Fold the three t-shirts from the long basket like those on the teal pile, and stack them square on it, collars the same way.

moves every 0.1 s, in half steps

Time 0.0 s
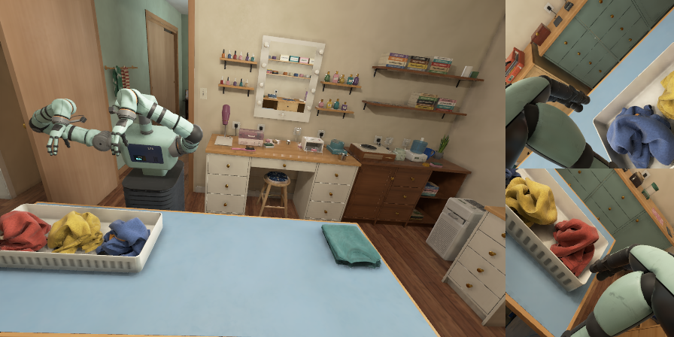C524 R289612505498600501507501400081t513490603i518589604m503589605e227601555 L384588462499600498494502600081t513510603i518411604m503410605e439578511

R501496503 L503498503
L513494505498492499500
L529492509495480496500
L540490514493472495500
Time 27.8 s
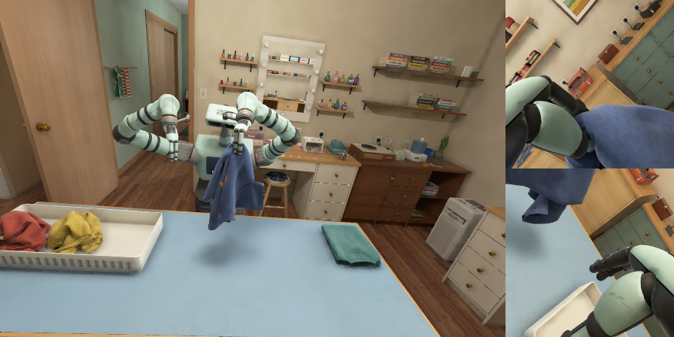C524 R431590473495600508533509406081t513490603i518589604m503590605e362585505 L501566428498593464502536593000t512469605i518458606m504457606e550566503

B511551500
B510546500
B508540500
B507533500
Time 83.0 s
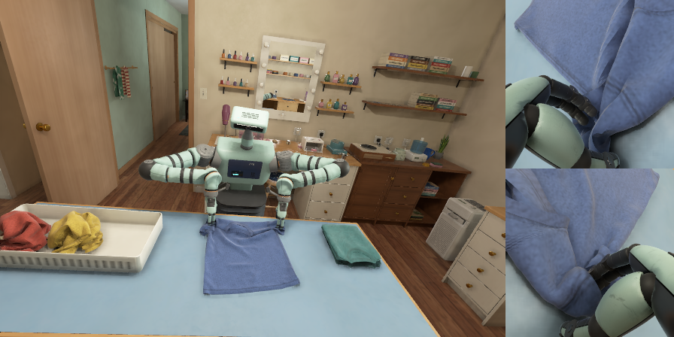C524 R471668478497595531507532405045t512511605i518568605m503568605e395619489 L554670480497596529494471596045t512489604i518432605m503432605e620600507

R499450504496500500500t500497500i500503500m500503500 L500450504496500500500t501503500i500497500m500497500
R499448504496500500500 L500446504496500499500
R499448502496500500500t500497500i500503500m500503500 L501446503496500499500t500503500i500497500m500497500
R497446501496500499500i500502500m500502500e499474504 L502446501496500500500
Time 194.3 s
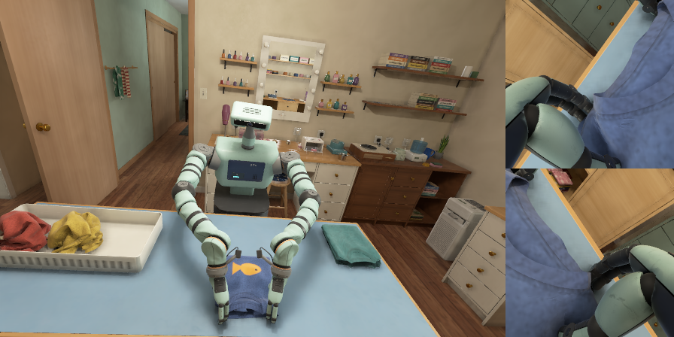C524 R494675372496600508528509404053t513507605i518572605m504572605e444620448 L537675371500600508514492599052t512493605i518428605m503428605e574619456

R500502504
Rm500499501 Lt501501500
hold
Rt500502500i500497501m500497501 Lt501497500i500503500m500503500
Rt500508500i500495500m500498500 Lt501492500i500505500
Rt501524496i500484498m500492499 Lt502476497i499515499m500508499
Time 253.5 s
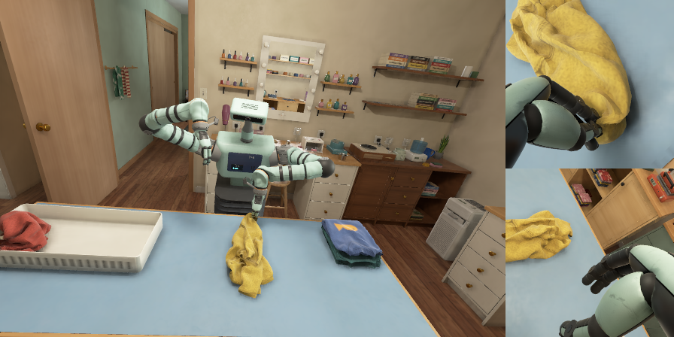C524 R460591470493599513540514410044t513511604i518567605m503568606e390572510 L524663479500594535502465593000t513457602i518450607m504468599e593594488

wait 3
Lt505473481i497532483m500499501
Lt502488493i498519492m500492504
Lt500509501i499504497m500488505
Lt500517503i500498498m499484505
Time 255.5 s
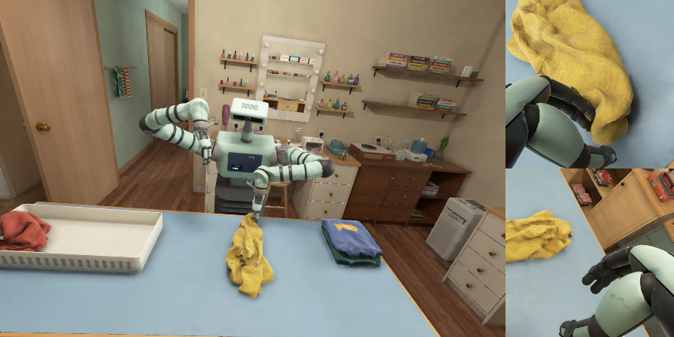C524 R460591470493599513540514410044t513511604i518567605m503568606e390572510 L524663479500594535502465593036t512484605i518436605m503436605e593594488

hold
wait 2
Lt500505500i500496500m500496500
Lt500507500i500493500m500494500
hold
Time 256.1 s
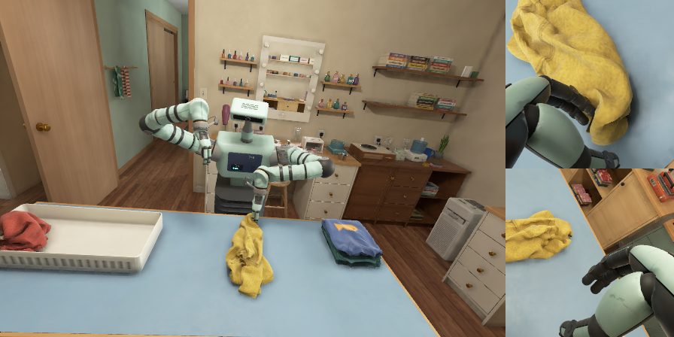C524 R460591470493599513540514410044t513511604i518567605m503568606e390572510 L524663479500594535502465593046t512490605i518431605m503431605e593594488

hold
hold
hold
L504486501
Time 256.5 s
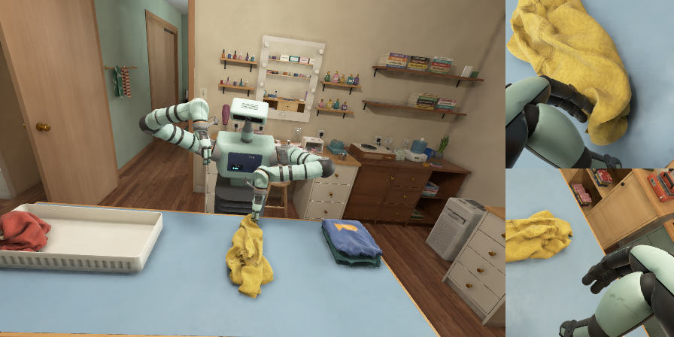C524 R460591470493599513540514410044t513511604i518567605m503568606e390572510 L524662479500593536502464593052t512493605i518428605m503429605e593594488

L507466499
L508452497
L509448495
L509448495
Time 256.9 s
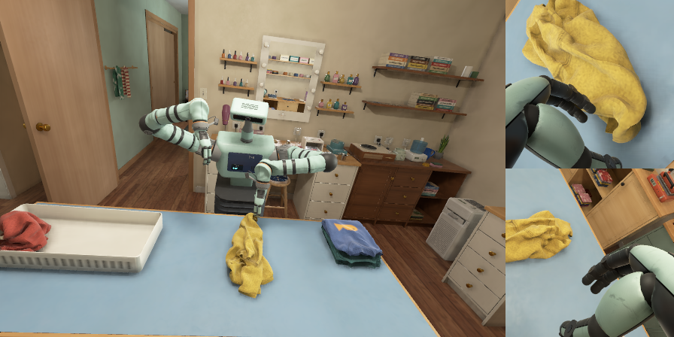C524 R460591470493599513540514410044t513511604i518567605m503568606e390572510 L526652478500594535502465594053t512493605i518428605m503428605e595588491

L509450495
L516444493500502500500t501500500i500501500
L526436489497506501500
L534430486493508501500t500498500i500502500m500501500
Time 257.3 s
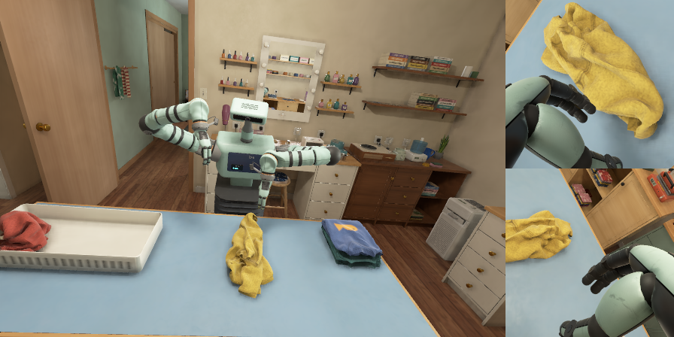C524 R460591470493599513540514410044t513511604i518567605m503568606e390572510 L530640475500594534505466594052t513493605i518428605m503429605e600581495

L536426485493508501500t500493500i500505500m500502500
L538426485494508500500t500498500i500502500m500501500
L538428485494508500500i499500500
L536428485494508500500i500499500m500501500
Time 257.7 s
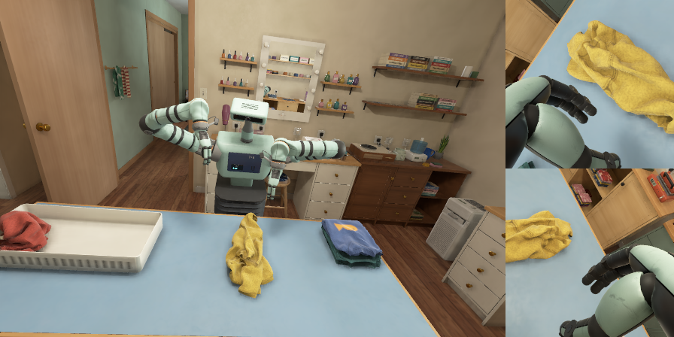C524 R460591470493599513540514410044t513511604i518567605m503568606e390572510 L539624471501596529511471595047t513490605i518431605m503430605e607576504

L536428485494508500500
L536428485494508500500
L536428485496508500500
L536428485494508500500t500498500i500502500
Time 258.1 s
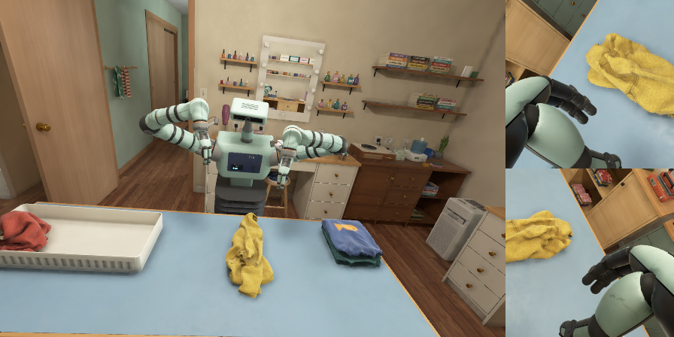C524 R461591470493599513540514410044t513511604i518567605m503568606e390572510 L547608466502597524517476595048t513491605i518431605m503431605e611573510

L536428485494508500500t500492500i500505500m500503500
L536428485493508501500t500497500i500502500m500501500
L536430486494508500500t500501500m500501500
L527446492496506500500t500503500
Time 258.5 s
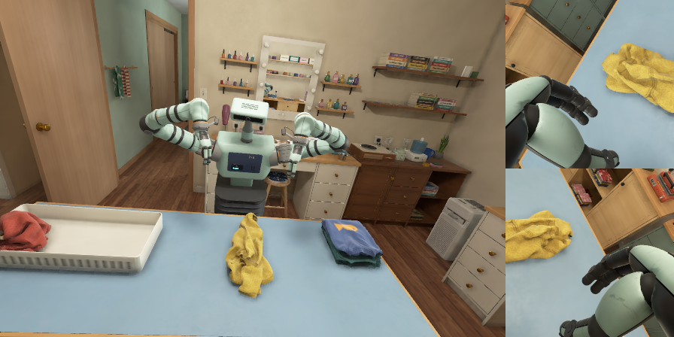C524 R461591470493599513540514410044t513511604i518567605m503568606e390572510 L555593462503598520523480595043t513488605i518433605m503432605e613570514

L512474496i500499500
hold
hold
hold
hold
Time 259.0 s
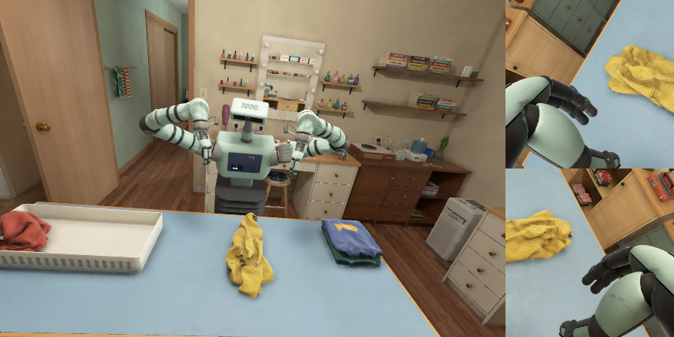C524 R461591470493599513540514410044t513511604i518567605m503568606e390572510 L555591462503598519524481595044t513489605i518433605m503432605e613570515

hold
L499496504
hold
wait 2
B504500500
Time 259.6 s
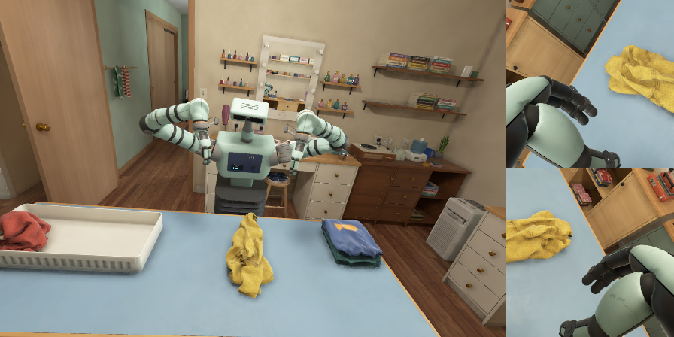C524 R461591470493599512540514410044t513511604i518567605m503568606e390572510 L555591462503598519524481595044t513489605i518433605m503432605e613569515

B515500500
B529500500
B537500500
B537500500
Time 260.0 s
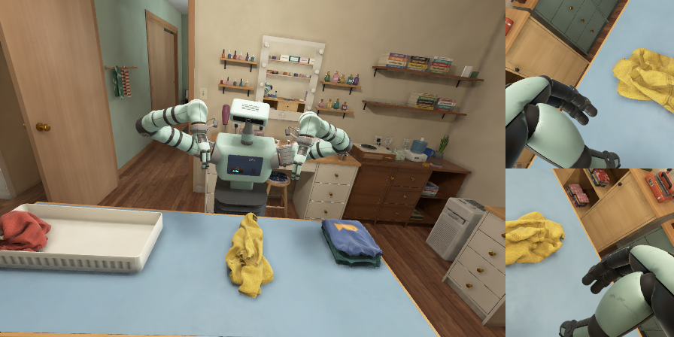C524 R461591456493599513540515410044t513511604i518567605m503568606e391572498 L556592448503598519524481595044t513489605i518433605m503432605e613570503

B529500500
B515500500
hold
hold
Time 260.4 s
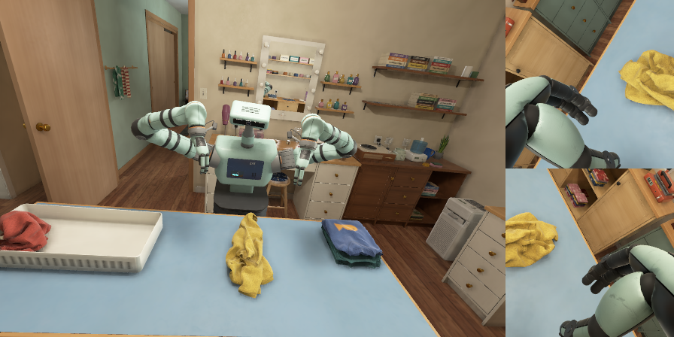C524 R461590452493599512540514410044t513511604i518567605m503568606e391571491 L556591443503598519524481595044t513489605i518433605m503432605e614569497

hold
hold
hold
hold
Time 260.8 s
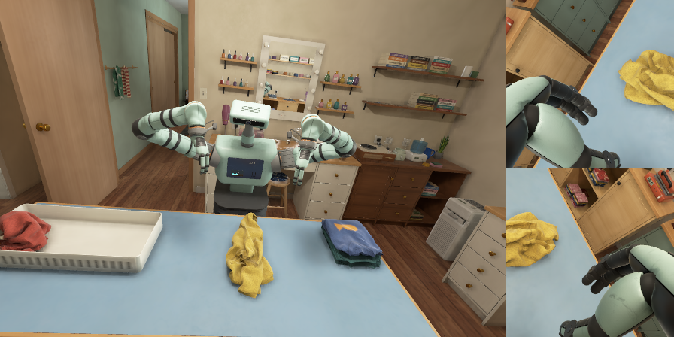C524 R462591450493599513540515410044t513511604i518567605m503568606e391572491 L556592442503598520524480595044t513489605i518433605m503432605e614570496

L499494508498500499500
hold
hold
R522522479498500499500
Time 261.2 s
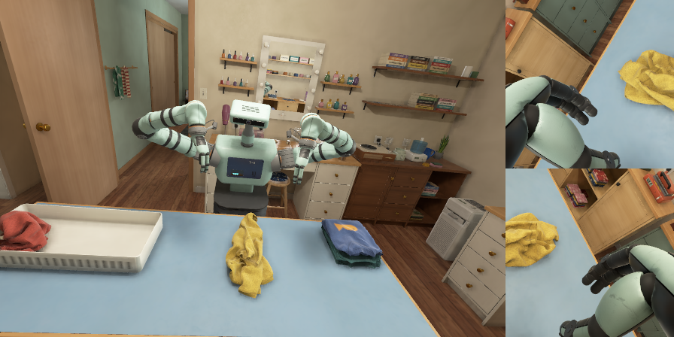C524 R462591451493599512540514410044t513511604i518567605m503568606e391572491 L556591443503598518524481595044t513489605i518433605m503432605e614569496

R542546454498502499500
R548554450498502499500
R547552454496502499500
R548550457494502498500
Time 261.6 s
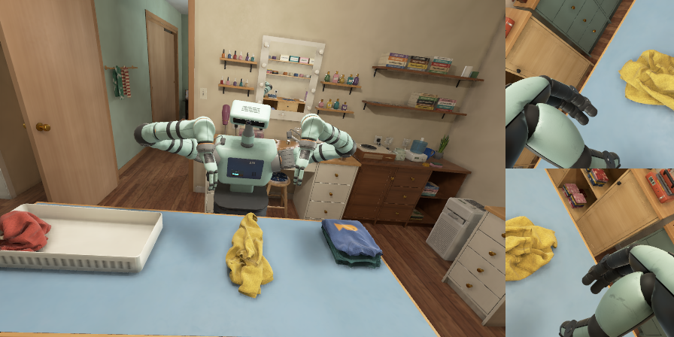C524 R473603439493599511539513409044t513511604i518567605m503568606e398575481 L556592442503598519524481595044t513489605i518433605m503432605e614569496

R548550457494502498500
R547552454494502498500
R547554452
R549554453496502499500
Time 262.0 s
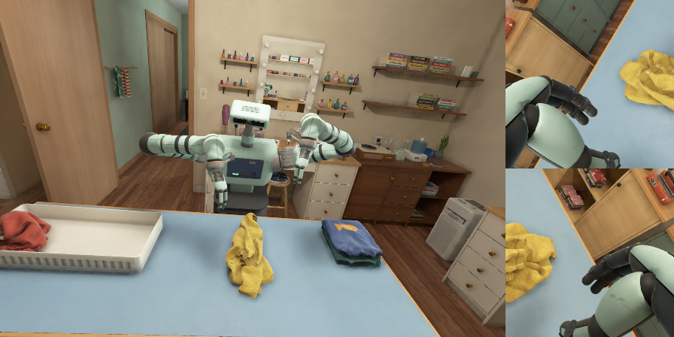C524 R483616428494599509538510408044t513511604i518567605m503568606e406581471 L556591443503598519524481595044t513489605i518433605m503432605e614569496

R547554452494502498500
R547552452494502498500
R547552454494502498500
R547552454494502498500
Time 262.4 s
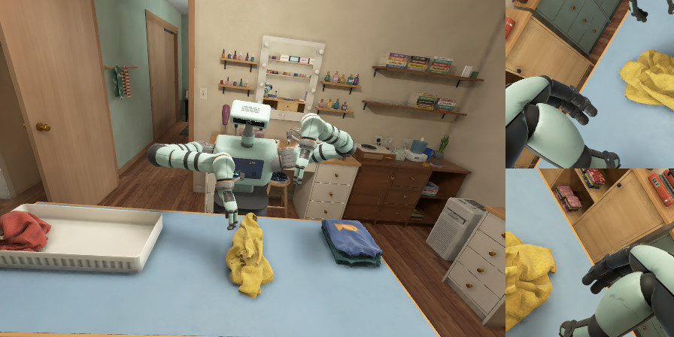C524 R494628417495600506537508407044t513511604i518567605m503568606e417589463 L556591443503598519524481595044t513489605i518433605m503432605e614569496

R547552452494502498500
R549552453494502498500
R548552455494502498500
R547552454494502498500
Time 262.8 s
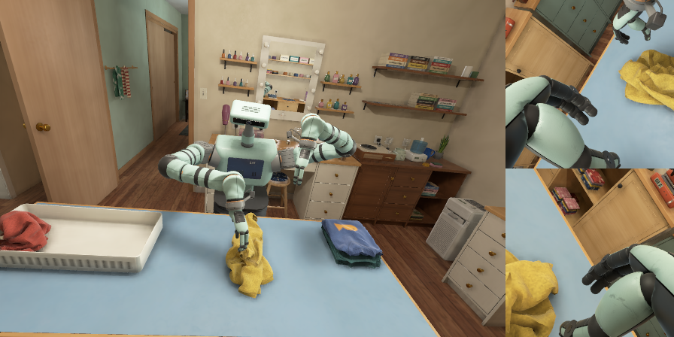C524 R505640406496600504535505407044t513511604i518567605m503568606e429597457 L556591443503598519524481595044t513489605i518433605m503432605e614569496

R547552452494502498500
R548552450494502498500
R545554451494502498500
R545554451494502498500
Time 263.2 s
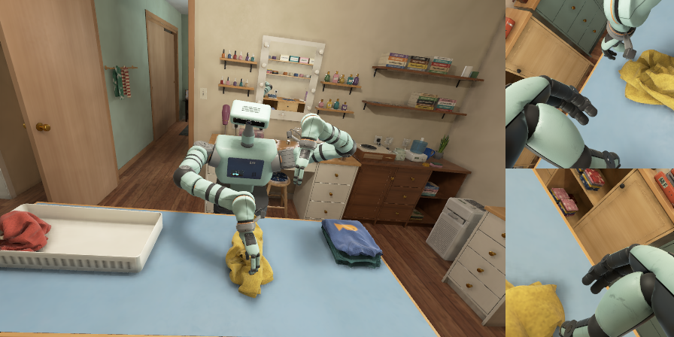C524 R516653394497600502534503406044t513511604i518567605m503568606e444606455 L556591443503598519524481595044t513489605i518433605m503432605e614569496

R541548456494502498500
R525528476
hold
hold
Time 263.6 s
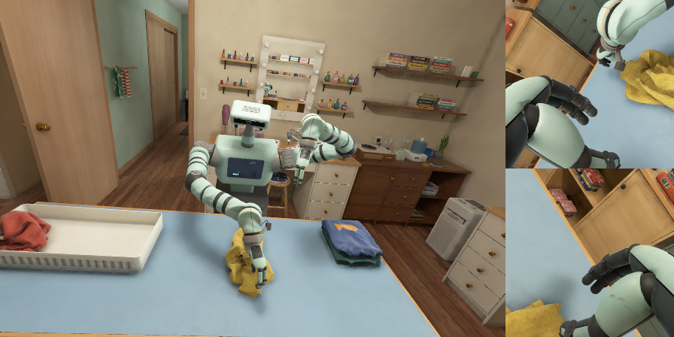C524 R520658389498600501533501406044t513511604i518567605m503568606e454611455 L557591443503598519524481595044t513489605i518433605m503432605e614569496

R497496503
hold
R499500502t500501500
R498514499
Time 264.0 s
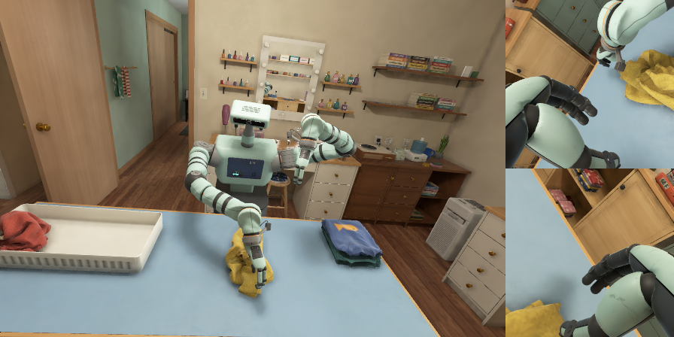C524 R520659389498600500533501406044t513511604i518567605m503568606e454611455 L556591443503598519524481595044t513489605i518433605m503432605e614569496

R494528498m500499500
R491534496i500499500
R489534496i499500500
R490534498t500505500i500497500m500498500
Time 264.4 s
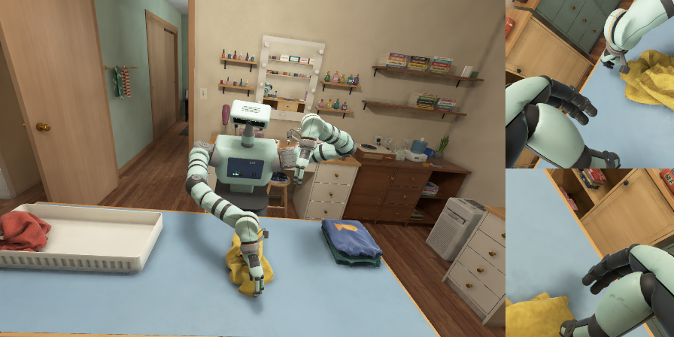C524 R519667388498600500533501406043t513512604i517567605m503567606e455615456 L556591443503598519524481595044t513489605i518433605m503432605e614569496

R490534498t500502500i500498500
R493534497t500505500i500496500m500497500
R493532497t500499500i500500501m501500500
R494518500i500501500m500501500
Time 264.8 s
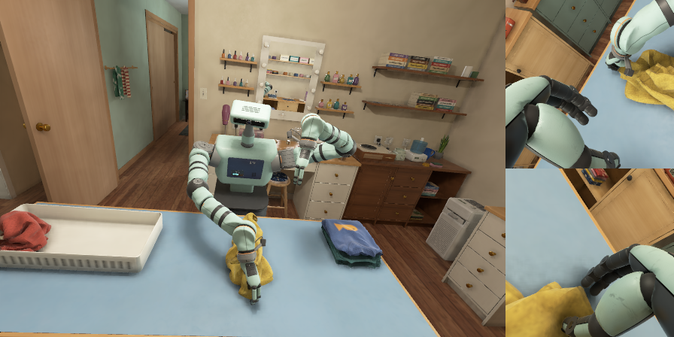C524 R518675386498600501533501406038t513514604i518565606m504565606e456620456 L556591443503598519524481595044t513489605i518433605m503432605e614569496

hold
hold
Rt499502500i500496500m500496500
Rt499505500m500498500
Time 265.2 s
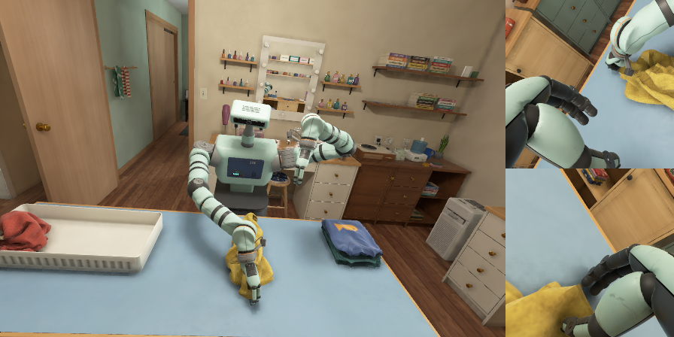C524 R518675386498600501533501406036t514515604i518563605m503564606e457620456 L556591443503598519524481595044t513489605i518433605m503432605e614569496

Rt500518496i500488498m500494498
Rt499502500i500498500m500498500
Rt501512498i500492498m500494499
Rt501516495i499488497m500492498
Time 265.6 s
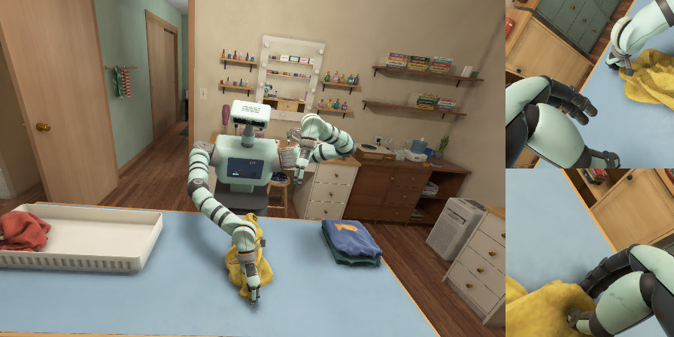C524 R518675386498600501533501406019t513525603i518555604m503559605e457620456 L556591443503598519524481595044t513489605i518433605m503432605e614569496

Rt502518494i499487496m500491497
Rt502519493i500487496m500491498
Rt501507498i500494499m500495500
Rt500502500i500497500m500498501
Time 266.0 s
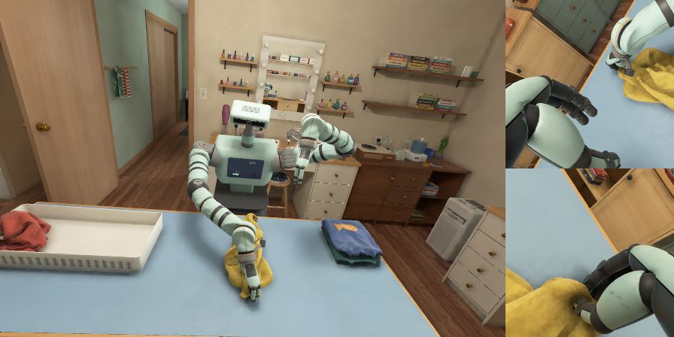C524 R518675386498600500533501406002t514535601i517548603m503550603e456620456 L556591443503598519524481595044t513489605i518433605m503432605e614569496

Rt499499501i500498500
Rt499499501i500498500m500500501
Rt499497502i500500501
Rt499495503i500503502m500500502
Rt500500501i500499500m500499500
Rt501514495i500490496m501494498
Rt503524488i499482492m501490495
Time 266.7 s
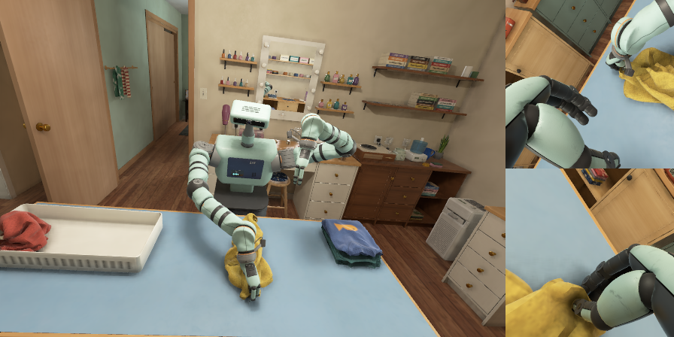C524 R518675386498600500533501406001t514535603i518548604m504548604e456620456 L556591443503598519524481595044t513489605i518433605m503432605e614569496

Rt503524487i499483492
Rt504530481i499478489m500489495
Rt505531480i499477488m500489495
Rt505532479i500476487
Ri499475486m501489494
Rt505533478
hold
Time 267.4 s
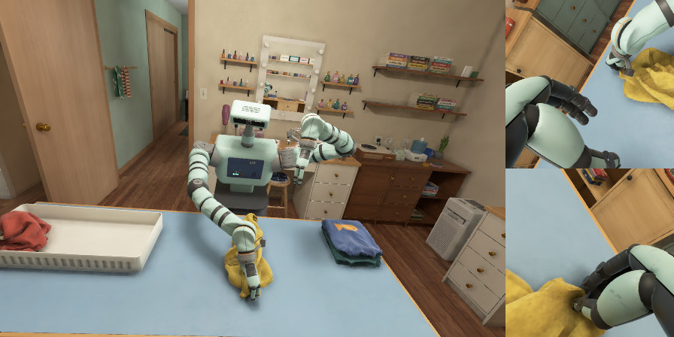C524 R518675386498600500533501406000t514536602i518548605m504546604e456620456 L556591443503598519524481595044t513489605i518433605m503432605e614569496

hold
R494476510
R489454517e473474493
R488444519
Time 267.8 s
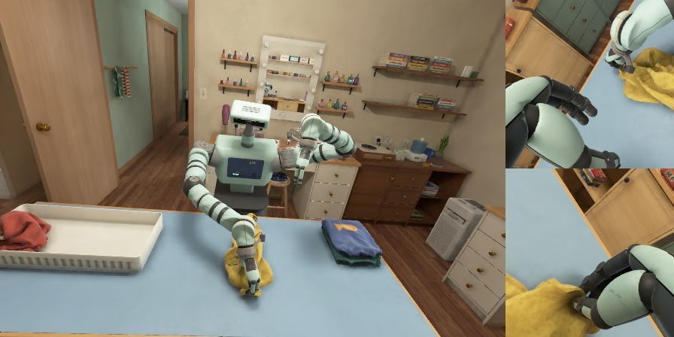C524 R517669388498600500533501406000t514536602i518548605m504546604e453617456 L556591443503598519524481595044t513489605i518433605m503432605e614569496

R488444519
R489444517500500500500
R488448514
R473456513500502500500
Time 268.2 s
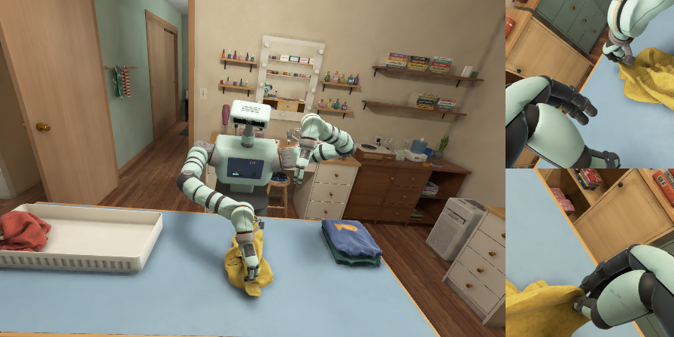C524 R514658391498600500533500406000t514536602i518548605m504546604e447611455 L556591443503598519524481595044t513489605i518433605m503432605e614569496

R459462511500504500500
R451466510502506501500
R449468509502506501500
R449470509500506500500
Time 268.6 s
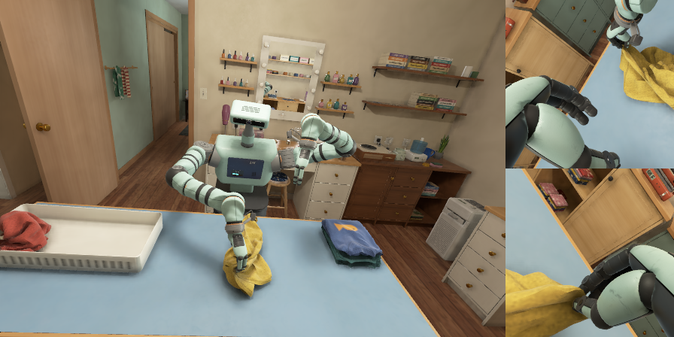C524 R504651393498600500529500404000t514536602i518548605m504546604e436607455 L556591443503598519524481595044t513489605i518433605m503432605e614569496

R451470510500506500500e461480506
R451470510502506501500
R451472508502506501500
R448488507500506500500
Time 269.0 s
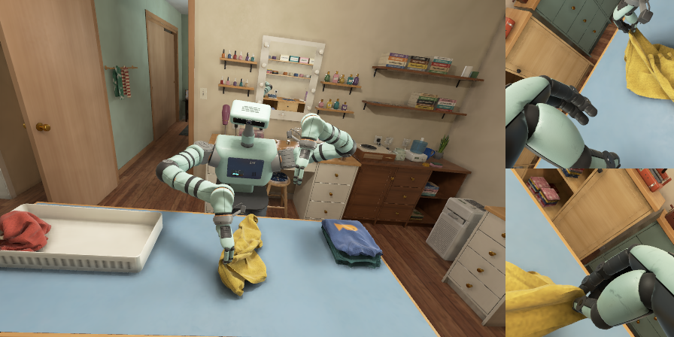C524 R493646395498600500524500403000t514536602i518548605m504546604e426603457 L556591443503598519524481595044t513489605i518433605m503432605e614569496

R444506505500506500500
R443514503
R443514503502504501500
R443514503502506501500
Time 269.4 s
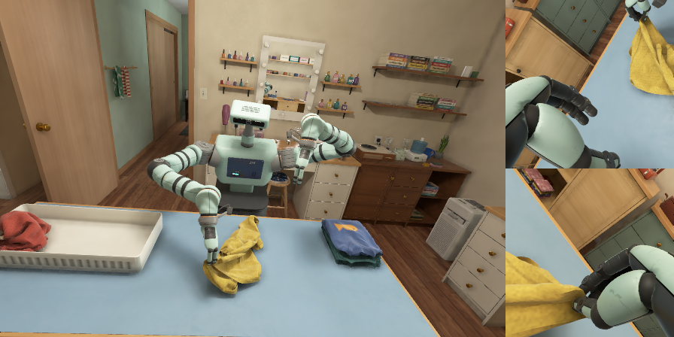C524 R480649395498600500521501402000t514536602i518548605m504546604e417604460 L556591443503598519524481595044t513489605i518433605m503432605e614569496

R443512503500506500500
R444512505500506500500
R448512505500506500500
R469508502m500489494
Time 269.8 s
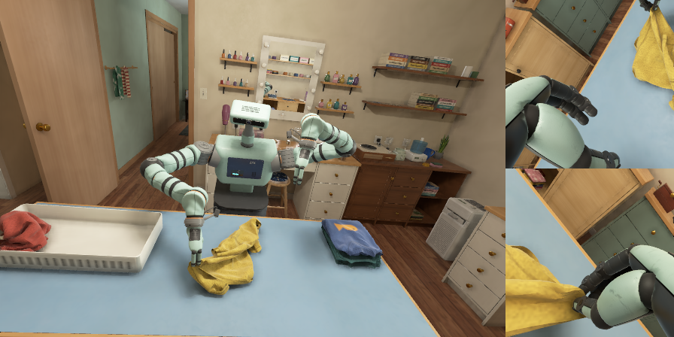C524 R469653396498600500517500401000t514536602i518548605m504546604e408606464 L556591443503598519524481595044t513489605i518433605m503432605e614569496

R488500502
Rt505533478
R501496503i498474486m503490495
hold
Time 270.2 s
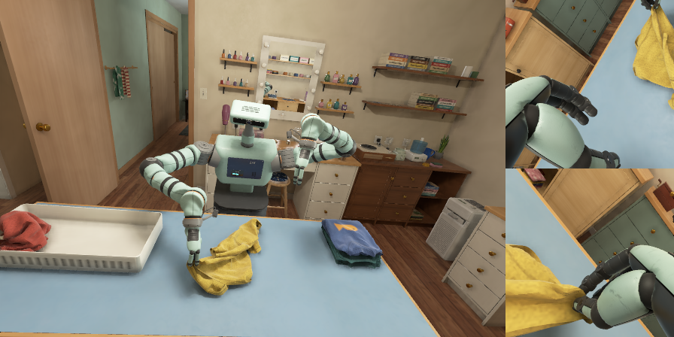C524 R468653396498600500517500401000t514536603i518548605m501544603e407606465 L556591443503598519524481595044t513489605i518433605m503432605e614569496

Rt505534478
hold
Ri498473485m503490495
R510486502498500499500t505535477 L507498503500502500500
R531464504494498498500 L521502502497508501500
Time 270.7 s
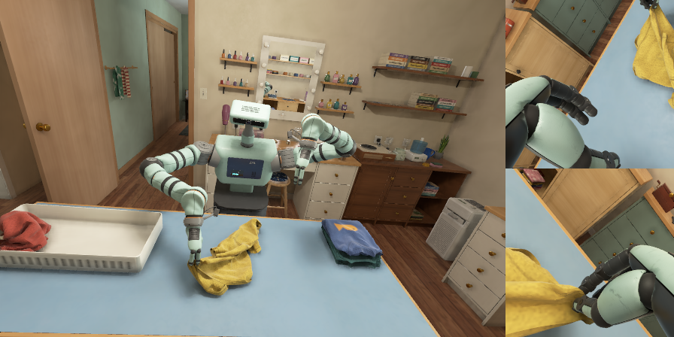C524 R470651396499600499517499401000t514536603i518548605m501543604e408605465 L557592443504598518526481595044t513489605i518433605m503432605e614570497

R546450503492494499500 L532506502497512501500t500499500m500501500
R550448503492494499500i498472484m503489494 L536506502497512501500
R548446504493494497500e529476488 L534506501497512501500i500501500
R545446505493494497500 L533506503498512499500
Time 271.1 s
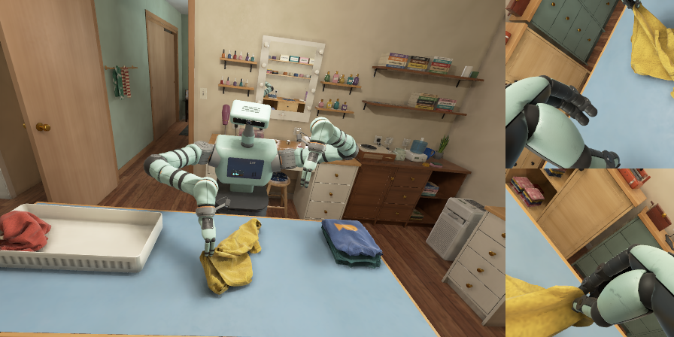C524 R481640396500600493521493403000t514536603i518548606m504543604e413601462 L565594442504599516535484592043t513488605i518433605m503433605e619574500

R543448505492494499500 L532504502498512499500
R546448503490494498500 L532504502497512501500
R547448502491494496500 L532504502497512501500m500501500
R546448503493494497500 L532506502498512499500
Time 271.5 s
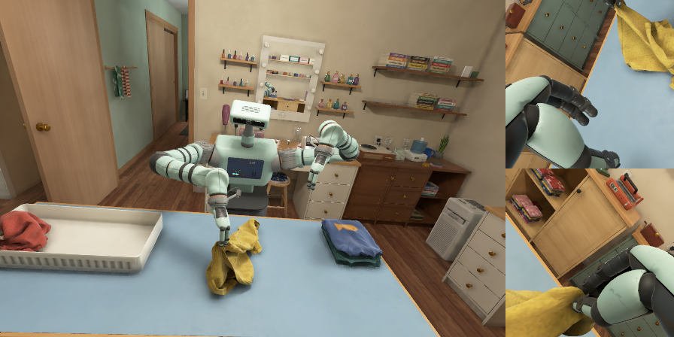C524 R492629396502599487526487404000t514535603i518548606m504543604e419596460 L572595442505599514544485589042t513488605i518433605m503433605e623577505

R545446505493496497500 L532506502500512500500t500499500
R545446505491496496500 L532504500497512501500
R546448503490494498500 L532504500497512501500i500501500
R546448503490494498500 L530506501497512501500
